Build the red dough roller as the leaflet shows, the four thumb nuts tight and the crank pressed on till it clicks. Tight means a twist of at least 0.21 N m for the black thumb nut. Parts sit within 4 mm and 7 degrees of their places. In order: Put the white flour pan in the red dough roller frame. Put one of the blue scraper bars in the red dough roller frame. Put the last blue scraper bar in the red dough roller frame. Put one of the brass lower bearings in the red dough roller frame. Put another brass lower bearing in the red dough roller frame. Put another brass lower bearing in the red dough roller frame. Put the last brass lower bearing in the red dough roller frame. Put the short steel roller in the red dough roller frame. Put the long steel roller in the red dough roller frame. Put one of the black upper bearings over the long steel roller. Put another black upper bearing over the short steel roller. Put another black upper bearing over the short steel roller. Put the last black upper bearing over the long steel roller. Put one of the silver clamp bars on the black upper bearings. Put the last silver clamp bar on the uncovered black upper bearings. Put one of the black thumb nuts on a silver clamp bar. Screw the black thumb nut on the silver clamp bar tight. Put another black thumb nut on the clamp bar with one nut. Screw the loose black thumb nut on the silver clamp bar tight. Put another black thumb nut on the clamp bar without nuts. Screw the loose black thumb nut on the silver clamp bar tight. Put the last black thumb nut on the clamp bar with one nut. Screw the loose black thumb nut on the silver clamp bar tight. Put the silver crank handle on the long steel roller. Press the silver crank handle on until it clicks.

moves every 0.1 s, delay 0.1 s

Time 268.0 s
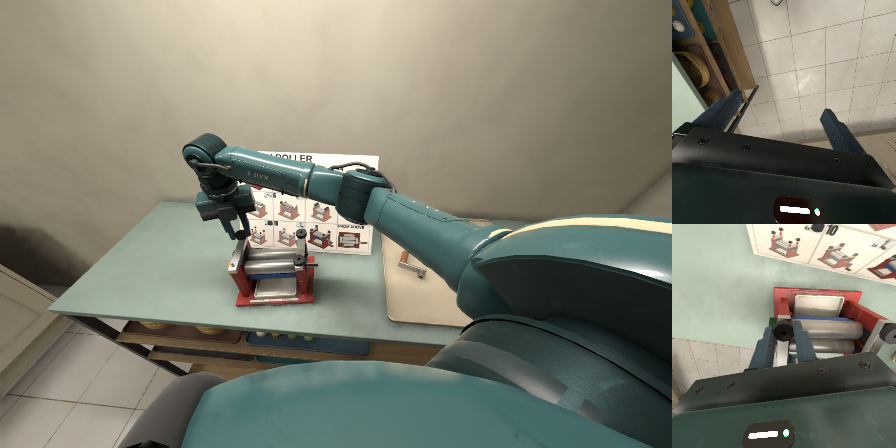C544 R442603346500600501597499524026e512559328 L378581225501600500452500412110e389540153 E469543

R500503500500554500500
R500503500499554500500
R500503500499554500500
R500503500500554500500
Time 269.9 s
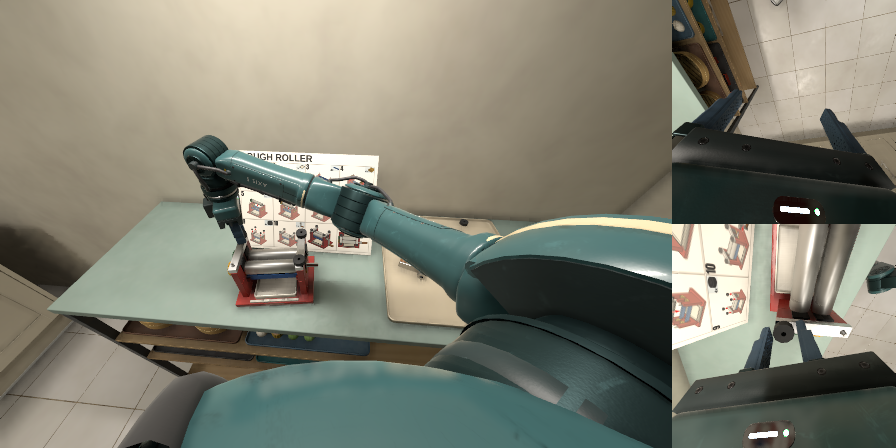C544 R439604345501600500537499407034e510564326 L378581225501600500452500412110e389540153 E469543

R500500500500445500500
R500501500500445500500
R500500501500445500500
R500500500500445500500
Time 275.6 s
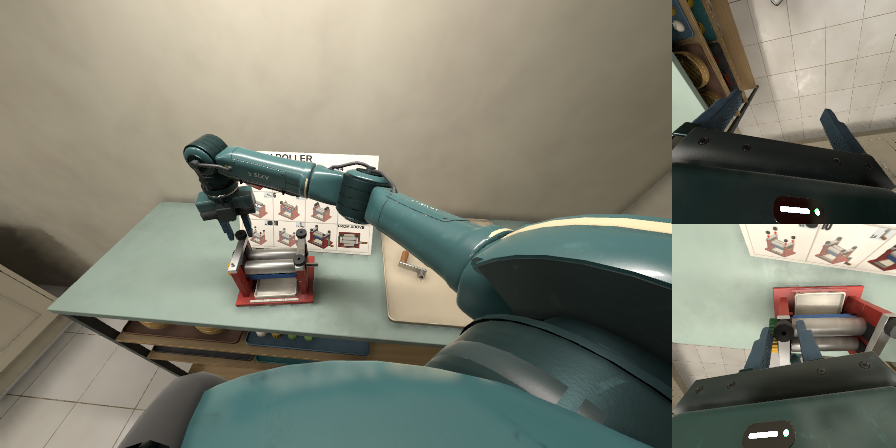C544 R442604346500600501593499536034e512559329 L378581225501600500452500412110e389540153 E469543

R500500500500445501500
R500500500500445500500
R500500500501445500500
R499500500500445501500e501498501
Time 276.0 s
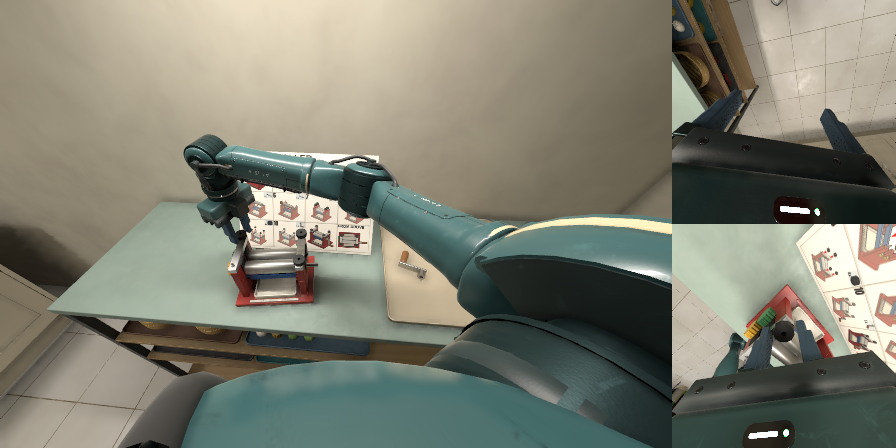C544 R442604348499600501535500593034e513556330 L378581225501600500452500412110e389540153 E469543

R500499501500445500500
R500500500500445500500
R500500500500444500500
R500500500500445500500
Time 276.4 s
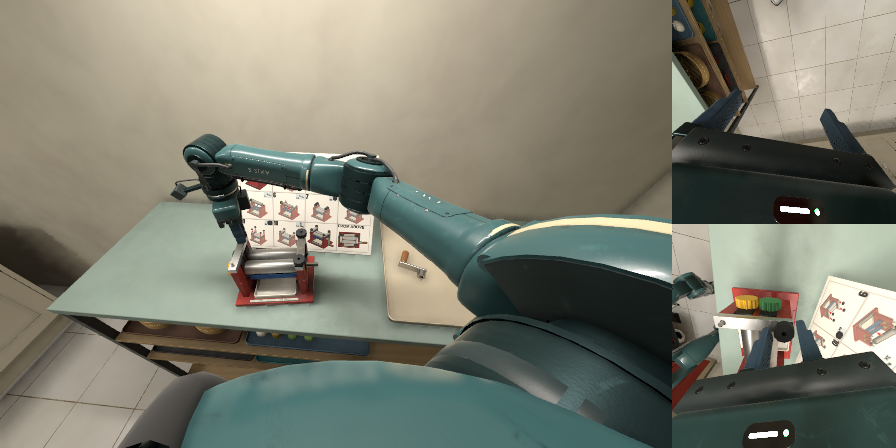C544 R440604349499600500454499589034e513554330 L378580225501600500452500412110e389540153 E469543

R500499500500445501500
R500500500500448501466
R500500500500469500500
R500500500500494500500
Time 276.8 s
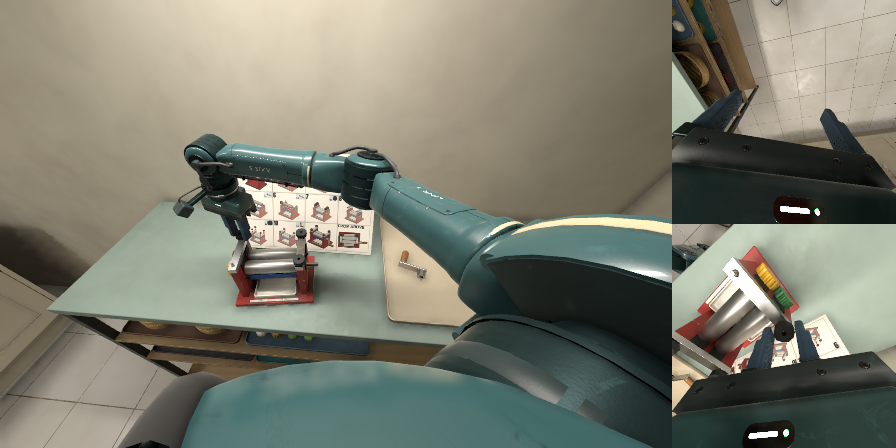C544 R439604349498600499405499532028e514552331 L378580225501600500452500412110e389540153 E469543

R500500500500523500500
R500500500500545499500
R500500500500554499500e498507497
R500500500500556500500
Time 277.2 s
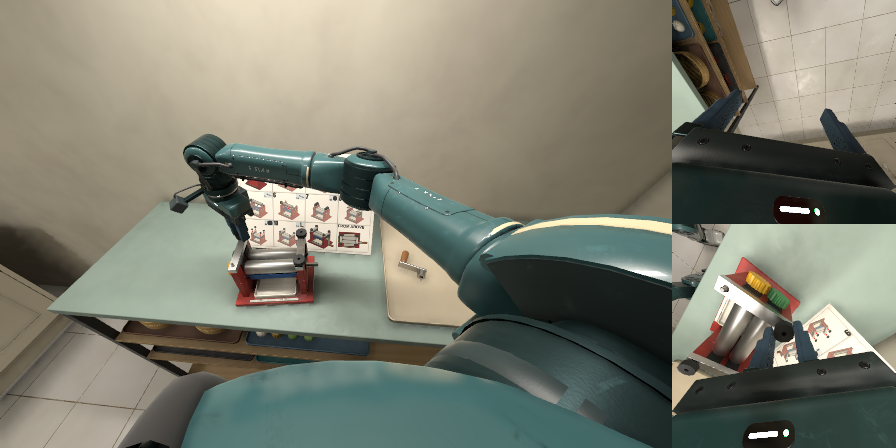C544 R440604349498600499420499560027e513552331 L378580225501600500452500412110e389540153 E469543

R500500500500556500500
R500500500499555500500
R500500500499555500500
R500500500500555500500
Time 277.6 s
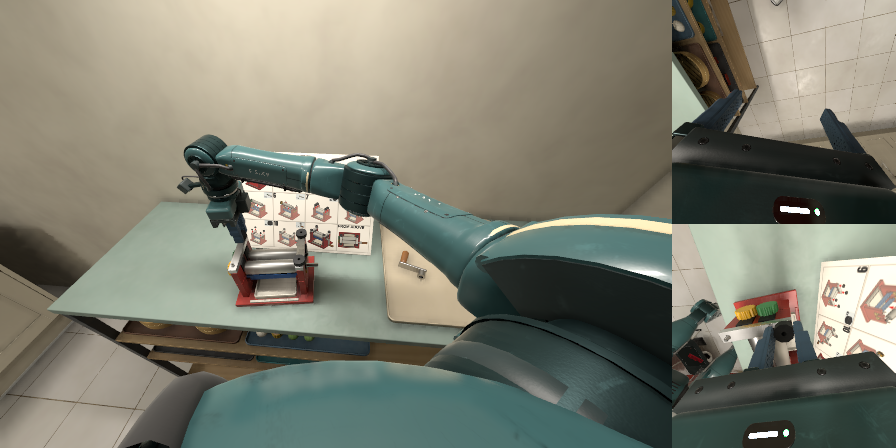C544 R441604348498600501501499600027e513555330 L378581225501600500452500412110e389540153 E469543

R500500500500556500500
R500500500499556500500
R500500500499555500500
R500500500499555500500e498508497
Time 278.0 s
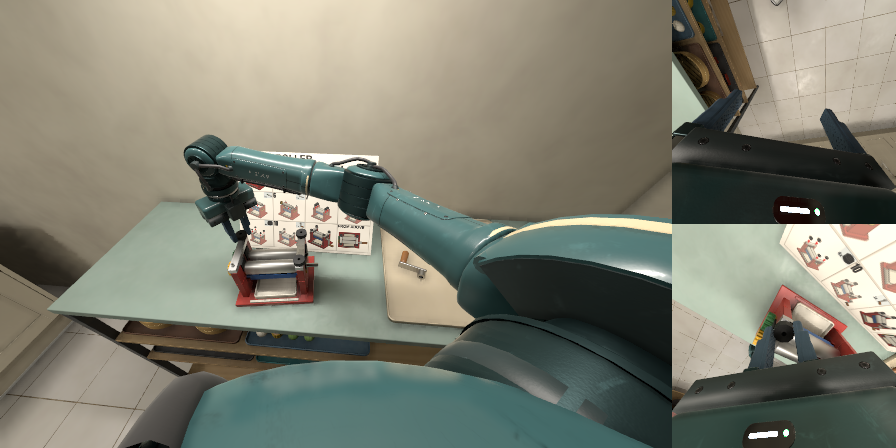C544 R442604347499600501576500566027e513557329 L378581225501600500452500412110e389540153 E469543

R500500500499555500500
R500501500500555500500
R500501499500555500500
R500501500500556500500
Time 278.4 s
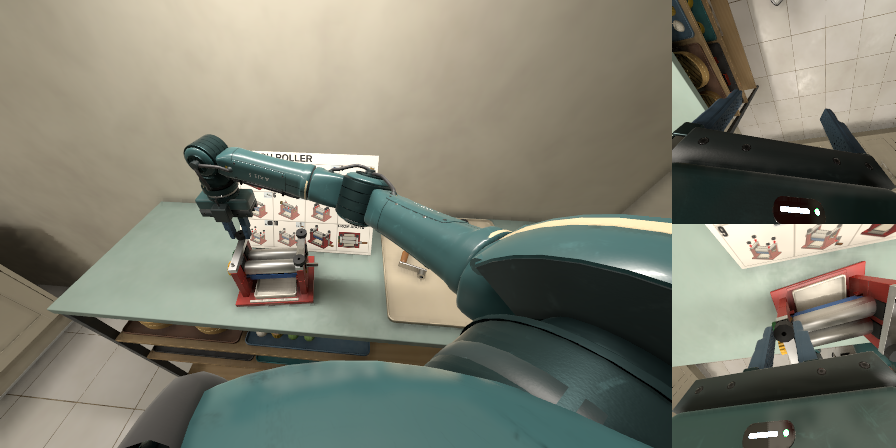C544 R441604346500600501600500499027e512560328 L378581225501600500452500412110e389540153 E469543

R500501499499555500500
R500501500499555500500
R500501500499555500500
R500501500500552500500e496509495
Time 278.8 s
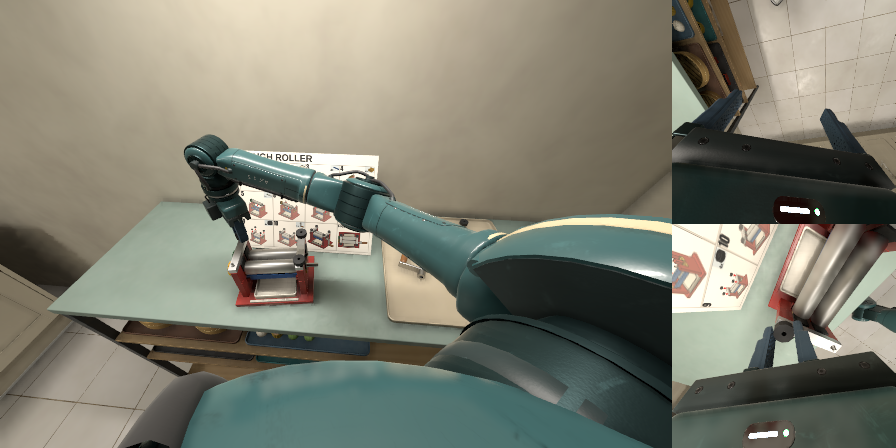C544 R440604345501600500558499418027e511562327 L378581225501600500452500412110e389540153 E469543

R500501500500532500500
R500501500500511500500
hold
hold
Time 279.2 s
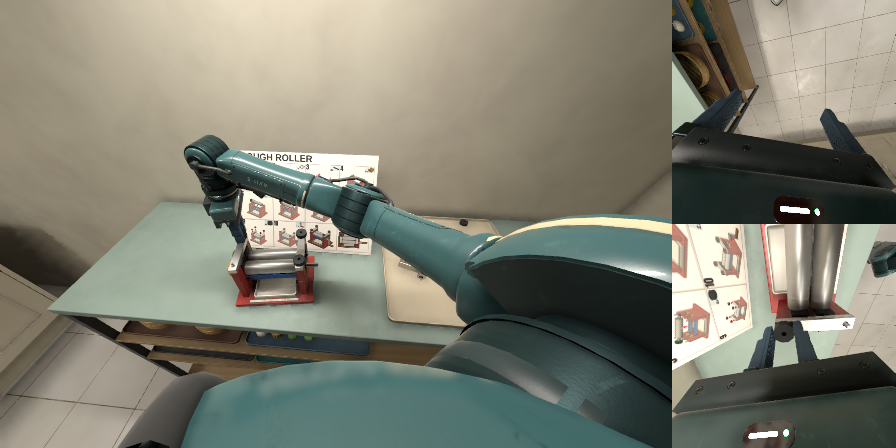C544 R439604345501600499522499402027e511565326 L378581225501600500452500412110e389540153 E469543

R500500500500499500515
R500500500500494500508
R500499500500475500500
R500499500500456500500
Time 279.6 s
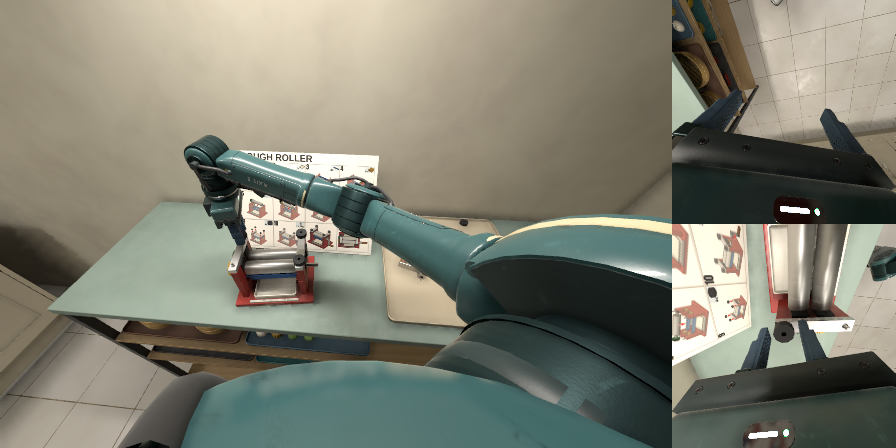C544 R439604345501600499530499405035e511564326 L378581225501600500452500412110e389540153 E469543

R500500500500447500500
R500500500500445500500
R500500500500445500500
R500499500500444501500
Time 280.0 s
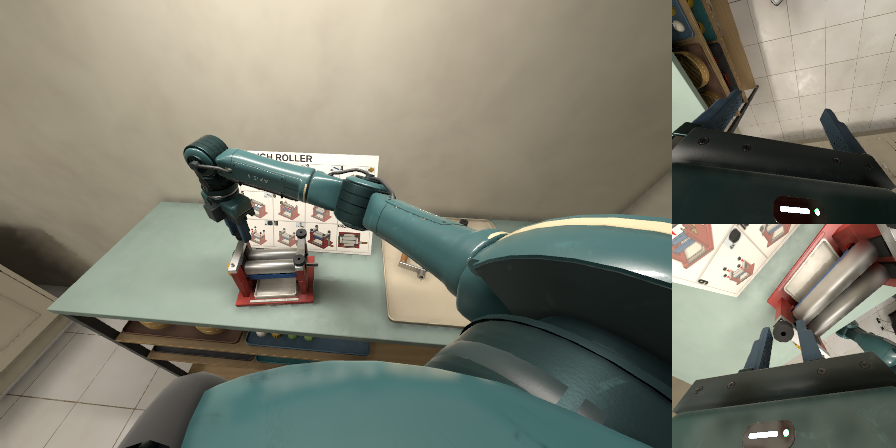C544 R441604345501600500589499455035e512561327 L378581225501600500452500412110e389540153 E469543

R500500500500445501500
R500500501500445500500
R500500500501444500500
R500500499500445500500e501497501
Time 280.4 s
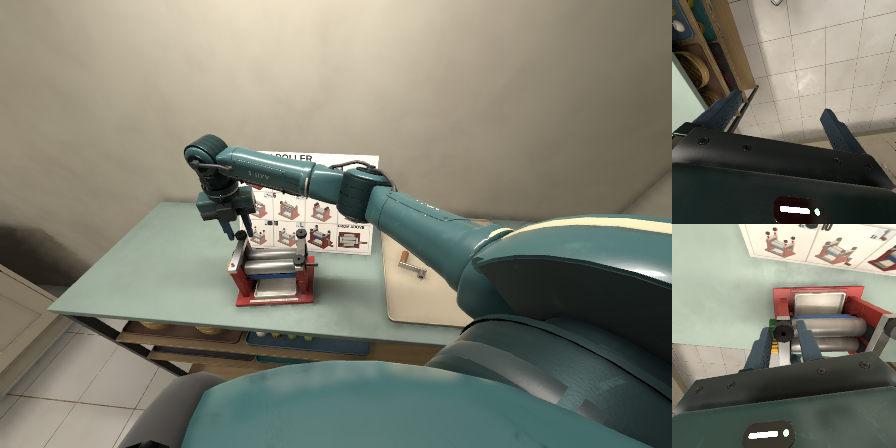C544 R442604346500600501593499536035e512558329 L378581225501600500452500412110e389540153 E469543

R500500500500445500500
R500500501500445501500
R500500501500445501500
R500500500500445500500
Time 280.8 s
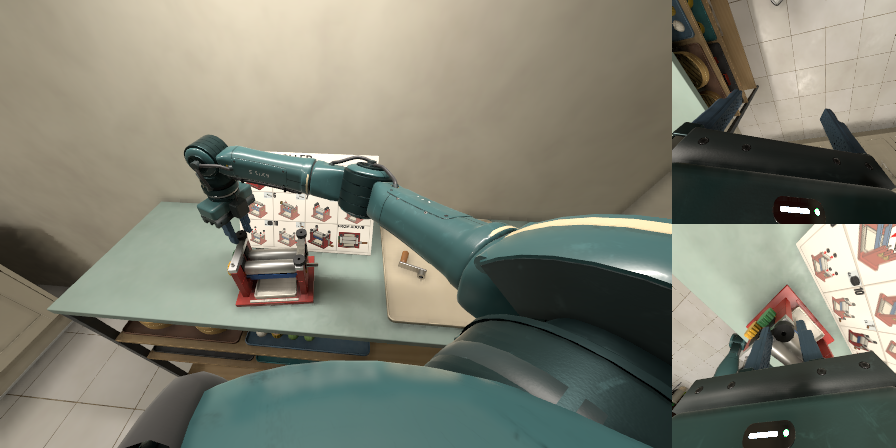C544 R442604348499600501536500593035e513556330 L378581225501600500452500412110e389540153 E469543

R500500500500445500500
R500500500500445500500
R500500500500445500500
R500499500500444501500
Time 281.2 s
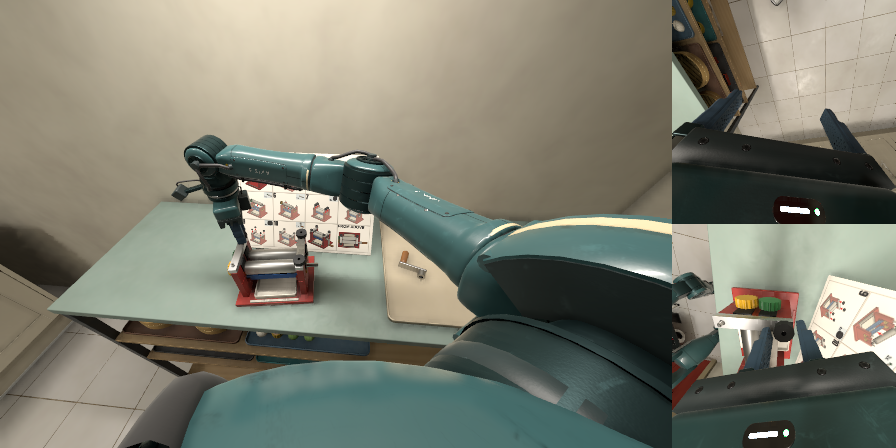C544 R441604349499600500454500589035e513554330 L378581225501600500452500412110e389540153 E469543

R500500500500445501500
R500500499500445500500e500500500
R500500499500444500500
R500500500500449500466
